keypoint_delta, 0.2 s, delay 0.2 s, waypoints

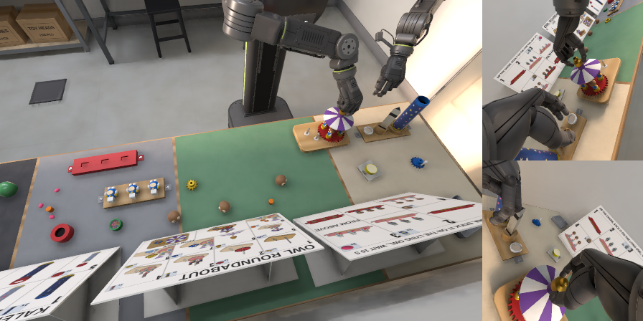R 361 581 533, -1 100 -2, 56 -1 -83, 17, tips 13 20 105, 13 60 105, 6 38 58, -8 34 52, -18 34 47. L 499 576 626, 0 100 0, 29 1 96, 26, tips 13 -20 105, 20 -58 105, 5 -59 105, -9 -34 55, -18 -34 49. Base. Camera 726, 2 87 50, 100 -3 0

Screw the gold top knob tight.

R500499500506501490494501508t484508500i515492500m500500500r500500499l500500499 L499500499503500506500500498t499500500m500500500r500500499l501500499 B500501500
